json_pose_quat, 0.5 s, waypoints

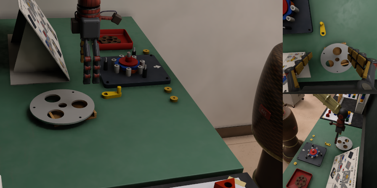R 791 -114 116, 0 -1 -100, 4 100 -1, 122. Camera 1029 952 693, -31 -80 -51, -95 31 9
{"arm": {"position": [0.791, -0.114, 0.116], "rotation": [0.002, -0.021, -1.000, 0.003], "gripper": 0.122}}

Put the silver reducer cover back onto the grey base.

{"arm": {"position": [0.853, -0.053, 0.092], "rotation": [-0.001, 0.232, -0.973, 0.001], "gripper": 0.132}}
